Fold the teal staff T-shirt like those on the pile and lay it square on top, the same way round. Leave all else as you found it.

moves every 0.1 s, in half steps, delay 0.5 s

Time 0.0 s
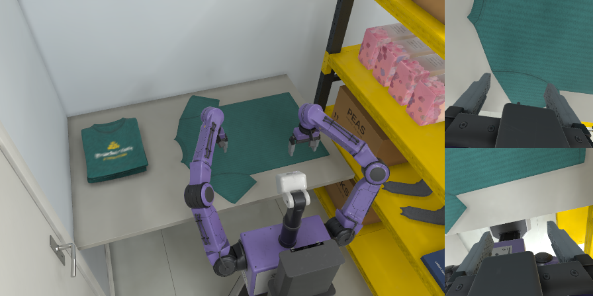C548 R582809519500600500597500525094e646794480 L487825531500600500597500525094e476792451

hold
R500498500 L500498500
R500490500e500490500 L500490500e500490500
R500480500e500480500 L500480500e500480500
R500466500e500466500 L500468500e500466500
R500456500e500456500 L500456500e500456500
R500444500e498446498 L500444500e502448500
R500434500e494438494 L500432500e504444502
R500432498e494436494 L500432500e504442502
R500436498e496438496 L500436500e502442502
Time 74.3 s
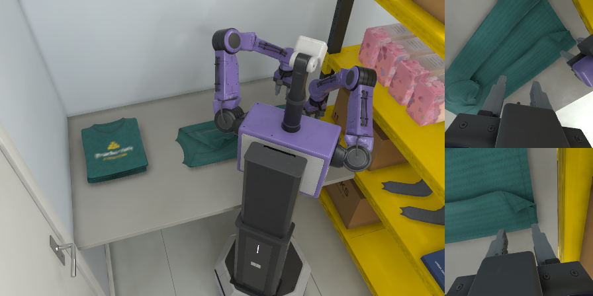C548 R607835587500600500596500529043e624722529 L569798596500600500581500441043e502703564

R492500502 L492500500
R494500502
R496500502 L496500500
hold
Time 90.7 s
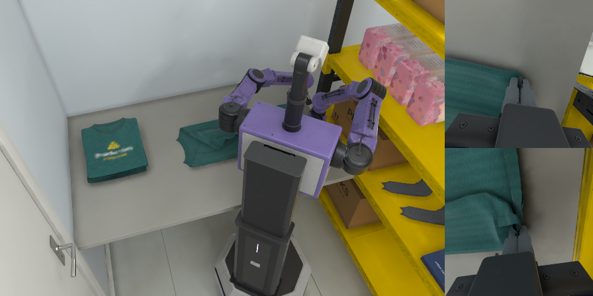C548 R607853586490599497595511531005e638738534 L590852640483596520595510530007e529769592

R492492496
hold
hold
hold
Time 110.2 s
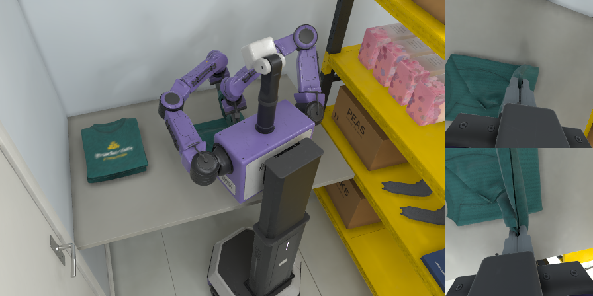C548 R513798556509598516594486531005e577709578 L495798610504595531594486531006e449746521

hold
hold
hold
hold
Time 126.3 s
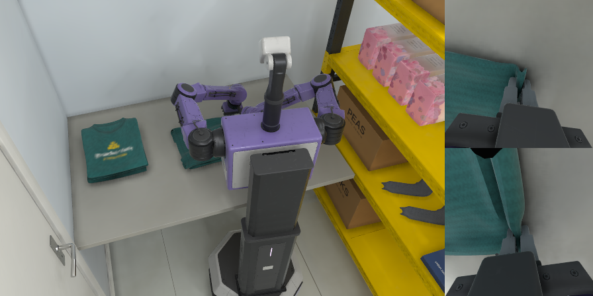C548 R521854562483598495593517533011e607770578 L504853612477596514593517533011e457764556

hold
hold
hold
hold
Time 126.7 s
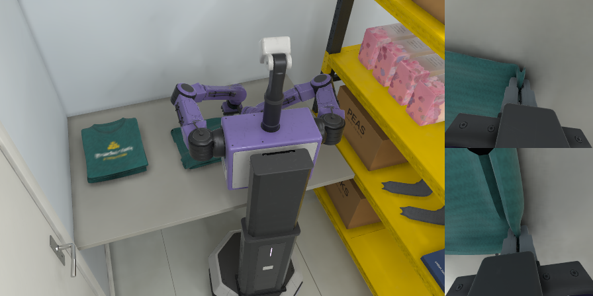C548 R521854562483598495593518533009e607770578 L503853611477596514593517533009e457764556

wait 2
R500506502
R498498500 L494498500
R494486500500500498500e492496500 L490486498502500498500
R488470498500500496500e486486502 L486470498
R484456494502500494500 L484458496502500496500
R482444492504500494500 L482446494502500494500
R482436492504500494500 L482436494502500494500e460470482
R480430490504500494500 L480430492502500494500
R478424492504500494500e474450500 L478424492502500494500
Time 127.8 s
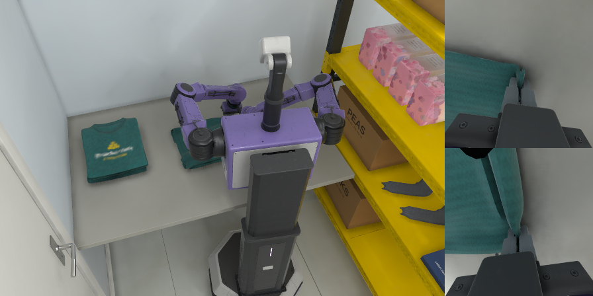C548 R520852562484599495593517533008e607769579 L502851611478596514593517533008e455762556

R476418492504500492500e466444496 L476420492502500492500
R476416490504500492500e466444494 L476416492502500492500
R474412490504500492500e466442492 L474414490502500492500
R474408488504498492500e464438488 L472408490504500492500
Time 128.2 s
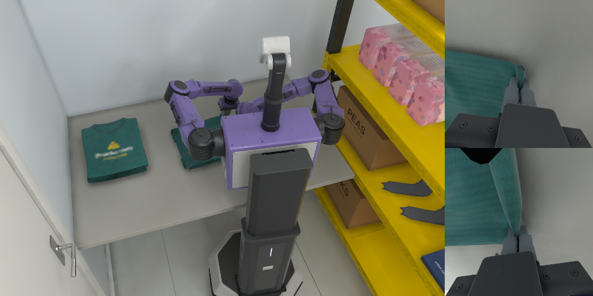C548 R518844561487599497593514533008e603764579 L500843610480597515593514533007e451758554

R474408490504498492500e460436484 L472408490504500492500
R474408490506500492500e462436482 L474408490504500492500
R474408490506500492500e464440480 L474408490502500492500
R474408488506500492500e464438476 L474408492502500490500
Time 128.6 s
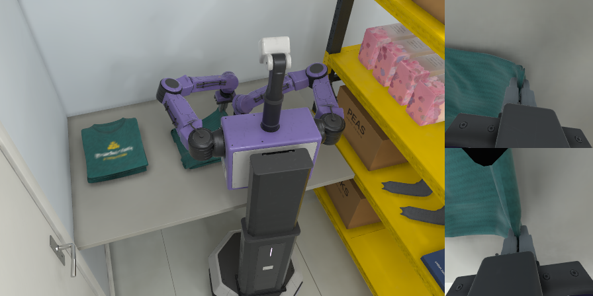C548 R513829559491600499594509533008e597753579 L496829609485597517594509533007e442751549

R474410490504500492500e464442474 L474410492502500492500
R474412490504500492500e464444472 L474414492502500492500
R476416490504500492500e468448472 L476418490502500492500
R478422490504500492500e468452472 L478422492502500492500
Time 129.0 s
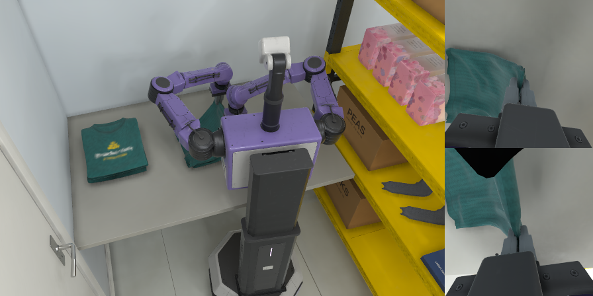C548 R509815558495600502594504533008e592743576 L491815608490598519594504533007e435745543

R480428490504500492500e472456472 L480428492502500494500
R480434492504500494500e474460472 L482434494502500494500
R482440494504500494500e474464472 L482440494502500494500
R486446494e480470476 L484446496
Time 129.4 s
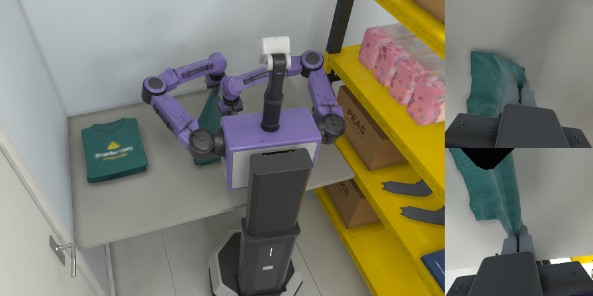C548 R506802557499600504594500533008e588736573 L488802606494598520594499533007e431741538

R488458496502500496500 L488458496
hold
R498488498
hold
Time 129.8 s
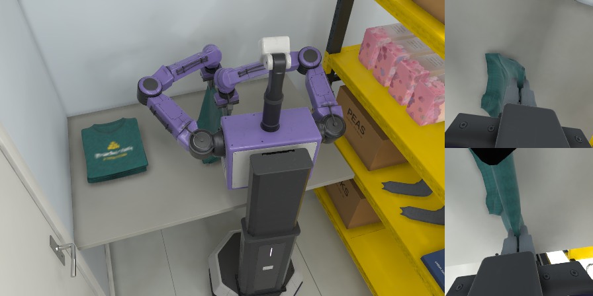C548 R502791555503600506594495533008e583729569 L485791605497598521594495533007e428738533

hold
hold
R500500500
hold
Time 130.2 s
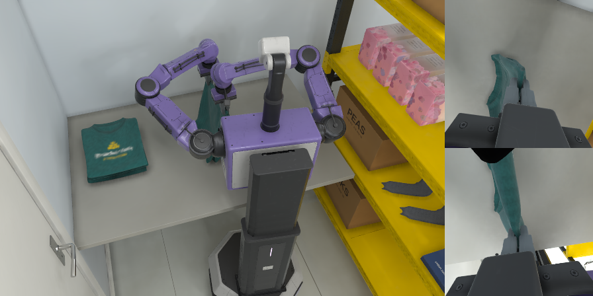C548 R500785555505600507594493533008e580725565 L483785605499598522594494533007e427736531

hold
L504500500
hold
hold
L500498500502500498500
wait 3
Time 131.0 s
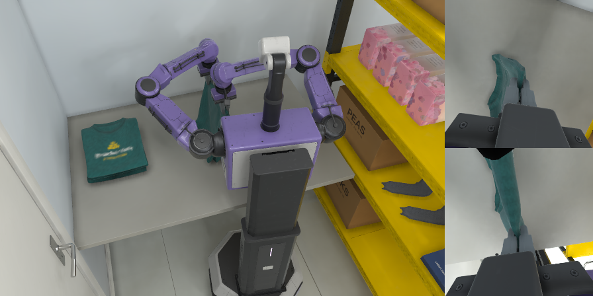C548 R500785555505600507594493533008e580725565 L483785605499598521594494533007e427736531

hold
R502496500 L502498500
R502486500e500486500 L502486498e502488502
R500468500e500470500 L500470498e502470502
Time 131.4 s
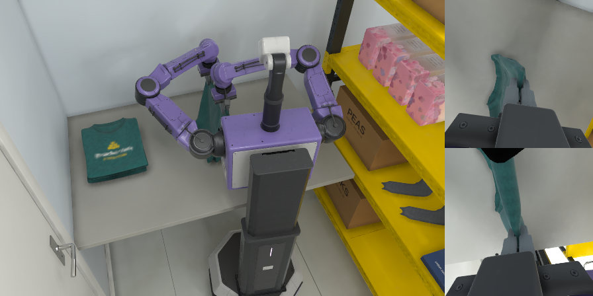C548 R500785555505600507594493533008e580725565 L483785605500598522594493533007e427736531

R500450498e500452498 L500450500e502452500
R500438498e500442496 L500438500e502442500
R500436498e500438496 L500434500e502440500
R500436500e500438498 L500434498e502440500
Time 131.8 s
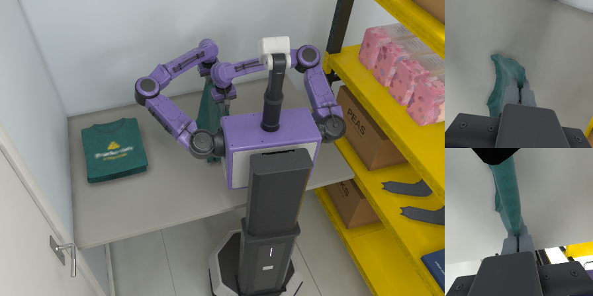C548 R500784555505600507594493533008e580724565 L483784605500598522594493533007e427736531

R500438500e500440498 L500438500e502440502
R500442500e500442500 L500442500e502442502
R500450498e500446502 L500450500e500446502
R502464498e498458504 L502464500e498458502
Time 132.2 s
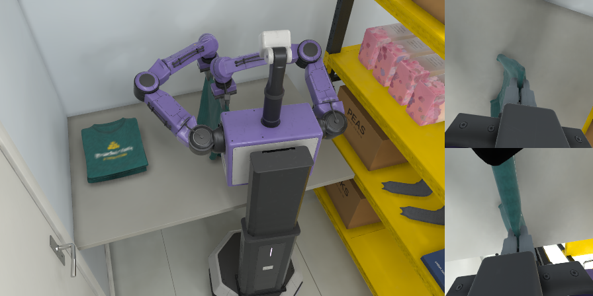C548 R500777555505600507594493533008e580719565 L483777605500598522594493533007e427730530

hold
hold
L500498500
hold
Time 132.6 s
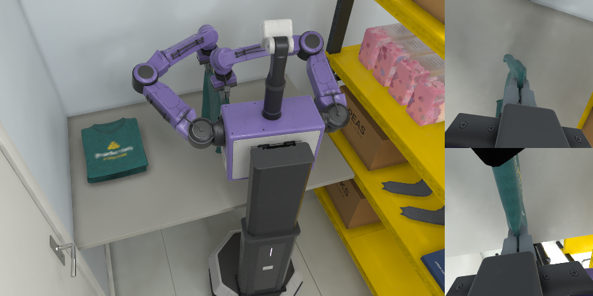C548 R500766555505600507594493533008e580707565 L483766605500598522594493533007e427719530

R500498500
hold
hold
hold
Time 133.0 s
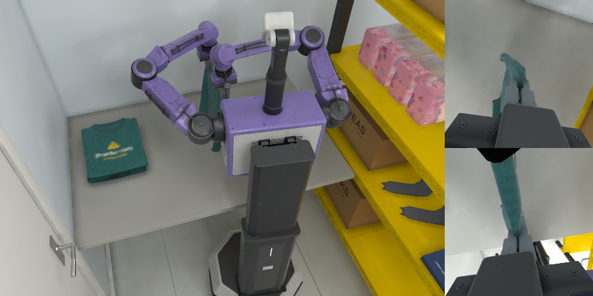C548 R500764555505600507594493533008e580704565 L483764605500598522594493533007e427715531

hold
hold
hold
hold
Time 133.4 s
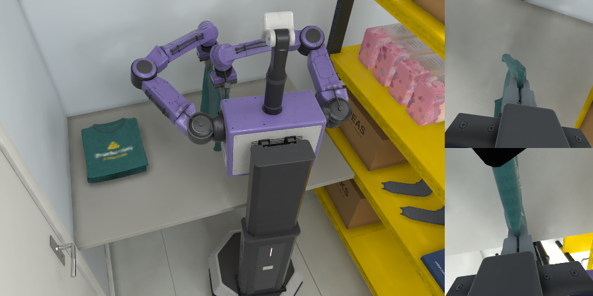C548 R500764555505600507594493533008e580704565 L483764605500598522594493533007e427715531

hold
hold
hold
hold
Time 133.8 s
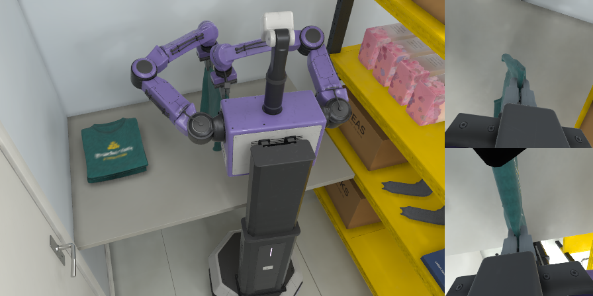C548 R500764555505600507594493533008e580704565 L483764605500598522594493533007e427715531

hold
hold
hold
R514496508502494498500 L504496502500494498500
R528492516504488496500 L510492506502488496500
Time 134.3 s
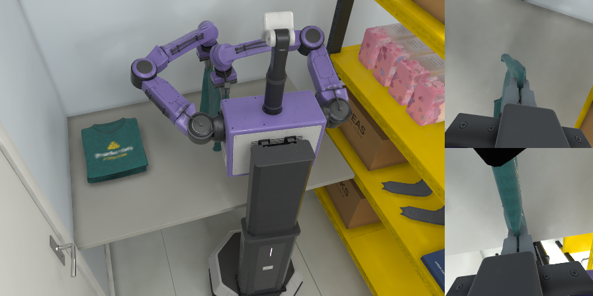C548 R500764555505600507594493533008e580704565 L483764605500598522594493533007e427715531

R544488526506482494500 L518488510502482494500
R554486534508478494500e546498512 L524486512504480492500
R564484540508476492500e556502514 L526484514504476490500
R570482544510472492500e564504516 L528482516504472490500
R576480547510470490500e568504512 L528482518504470490500
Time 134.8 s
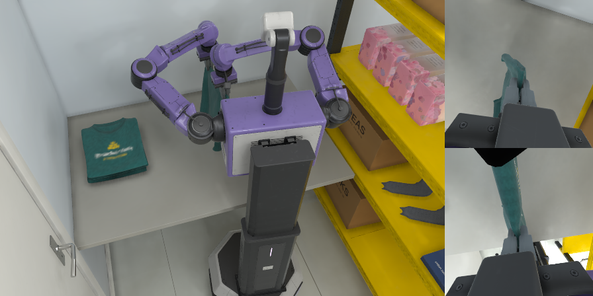C548 R502764556505600508593492535008e582704566 L483764605500597522593492535007e427715531

R578480547510468490500e572504509 L530480518506470488500
R578480549510468490500e574506507 L532482518506470488500
R578480547510468490500e572508505 L530480516506470488500
R572482545510470490500e570510504 L530482516506470490500
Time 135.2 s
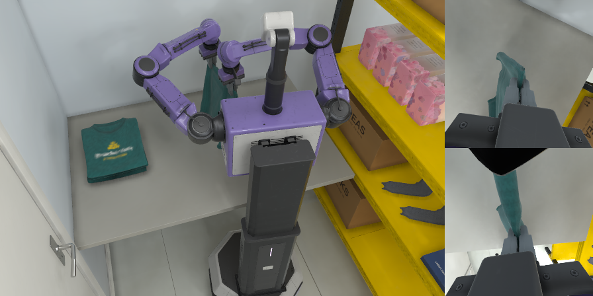C548 R511761561507599513588488546008e590704568 L487761607501597524588487546007e429713532

R568484542510474492500e564512502 L526484514504474490500
R558486536508476492500 L522486512504476492500
R548488530508480494500 L518488510504480492500
R532492520 L512492508
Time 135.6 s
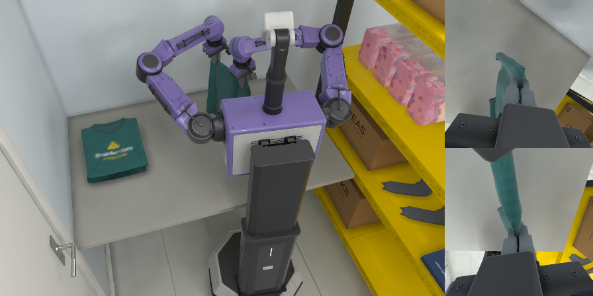C548 R523758569509598519578481560008e602705569 L492759610503596527578481560007e433710534

L506494504
hold
hold
R500498500
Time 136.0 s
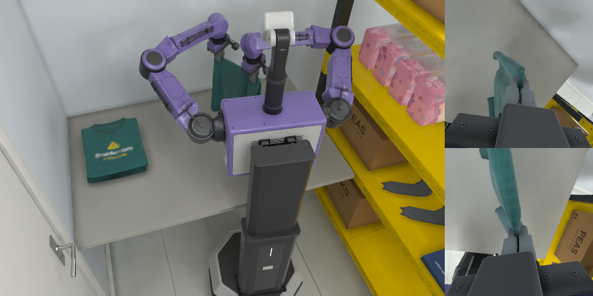C548 R532756575509597524569476568008e609707569 L495757612504596529569476568007e435709535

hold
hold
hold
R502498498
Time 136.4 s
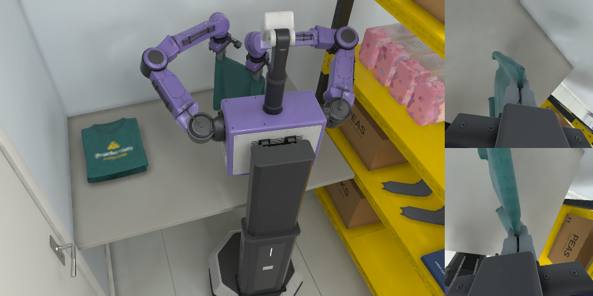C548 R535756576510596527566474571008e613707569 L497756612504595530566475571007e436708535

hold
hold
hold
hold
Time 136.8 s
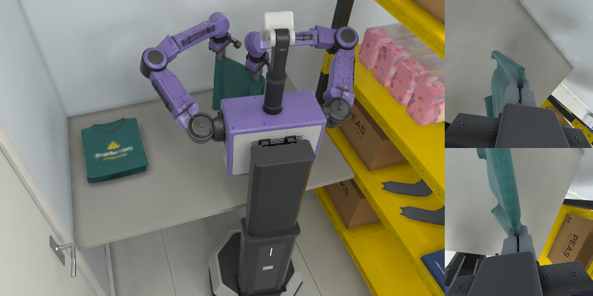C548 R535756577510596526566474571008e613707569 L497756612504595530566474571007e436708535

hold
Le506488496
L502500500e518460484
Le532434474
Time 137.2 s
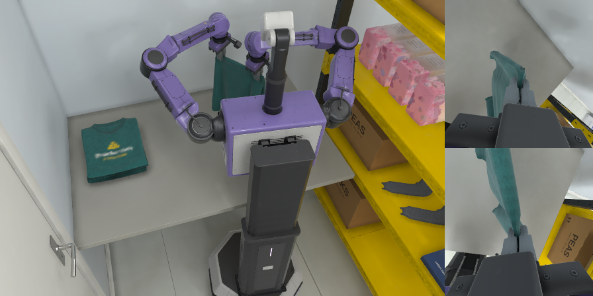C548 R535756576510596526566474571008e614707569 L496756612504595530566474571007e436708535

Le544420466
Le554416464
Le562420462
Le570424462
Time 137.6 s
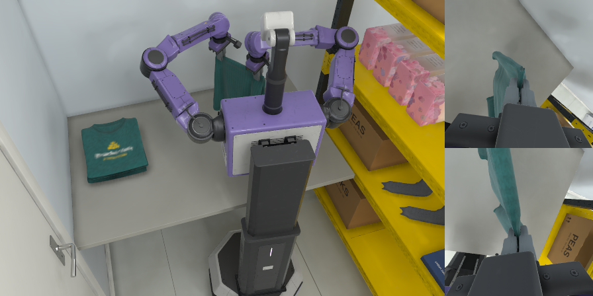C548 R535756576510596526566474571008e614707569 L497756613504595530566474571007e436707535

L496498500e578430463
R500498500 Le582436465
Le566454474
L498496500
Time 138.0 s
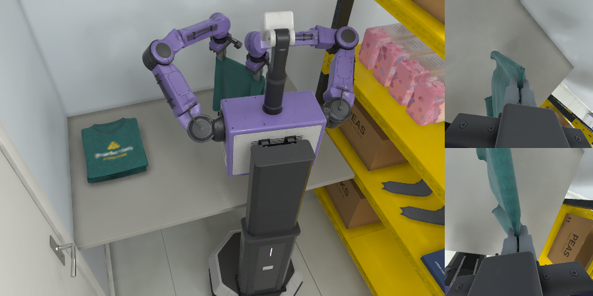C548 R536756576510596526566474571008e614707569 L497756612504595530566475571007e444693529

hold
hold
hold
hold
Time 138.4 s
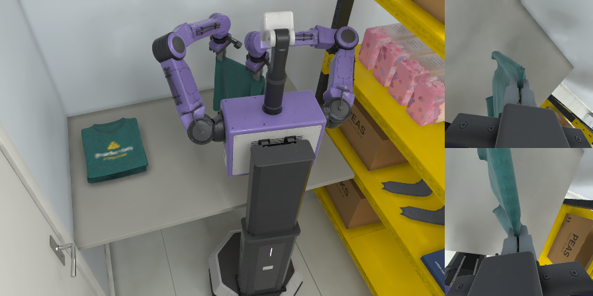C548 R535755576510596526566474571008e614707569 L497756612504595530566475571007e456683524

hold
hold
hold
hold
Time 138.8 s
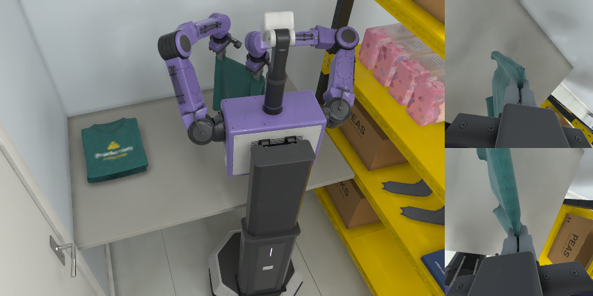C548 R535755576510596526566474571008e614707569 L497756612504595530566474571007e458682523

hold
B498500500
B489500499
B477500499
B464500500
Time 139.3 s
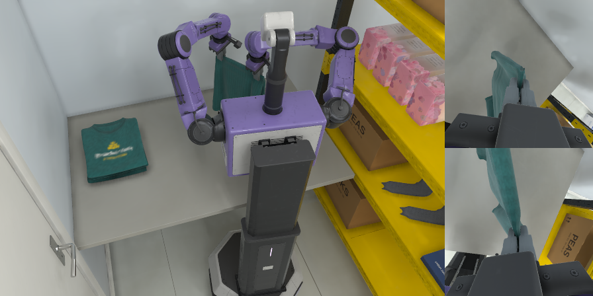C548 R535755576510596526566474571008e614707569 L497756612504595530566475571007e458682523

L502492486 B453500500
B444500499
B438500499
B435500499
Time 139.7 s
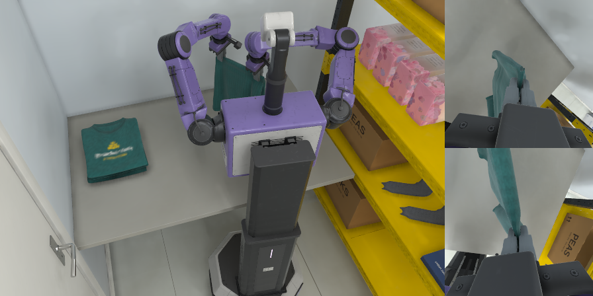C548 R536756574510596526566474571008e615707564 L497757610504595530566475571007e459682519

B435500500
B438500499
B443500499
B451500499
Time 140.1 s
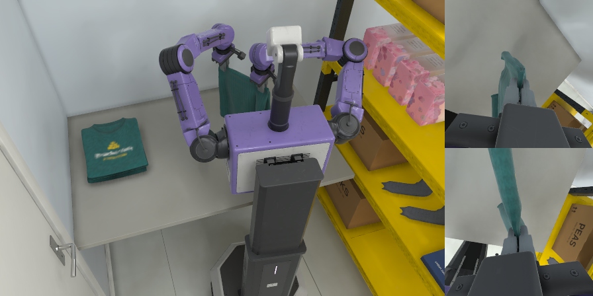C548 R540755550510596526566474570008e618707542 L501756586504595530566474571007e463682497

B462500500
B474500500
B487500500
B497500503
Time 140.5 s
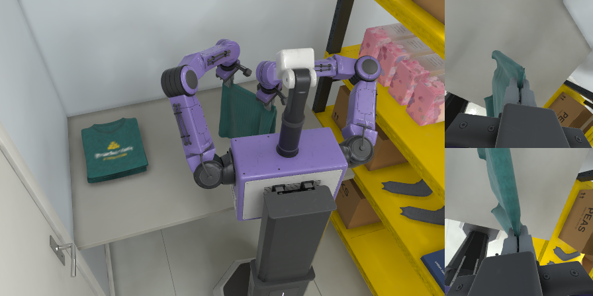C548 R544755523510596527566474570008e622707516 L506755560504595531566474570007e467682471

B502500510
B503500520
L498500498500498500500 B503500529
L496496494 B504500538
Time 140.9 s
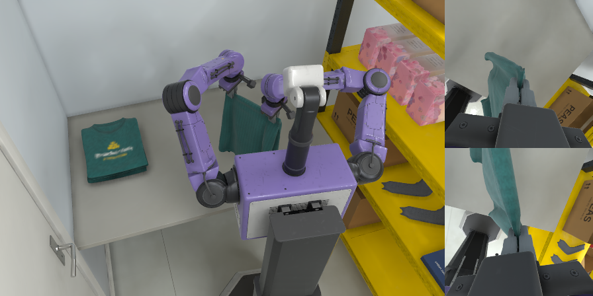C548 R546755511510596527566474570008e624707505 L508755547504595531566474570007e468682460

B505500546
R496500498500498500500 B506500554
R496500502 L496502502 B506500560
B507500567
